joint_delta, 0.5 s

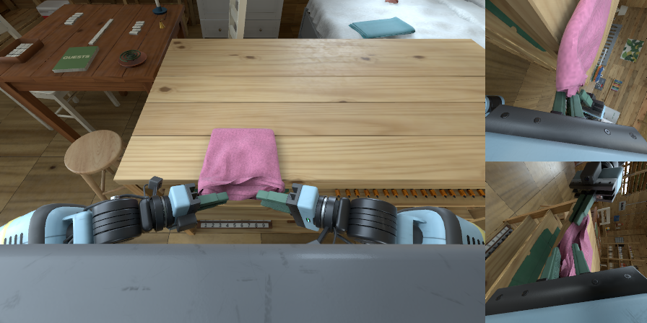R joints 49 55 -57 142 -144 33 -79, 348 -52 850, 37 83 -42, 17 38 91, 24. L joints 54 56 -63 141 31 -31 -74, 351 50 843, 37 -83 -43, 17 -39 90, 4. Torso joints 378. Base. Head 0 58. Camera 193 0 1265, 53 0 -85, 0 -100 0

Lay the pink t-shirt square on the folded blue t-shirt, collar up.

R535467487454529500479567 L500500500500500500500496 B500500500
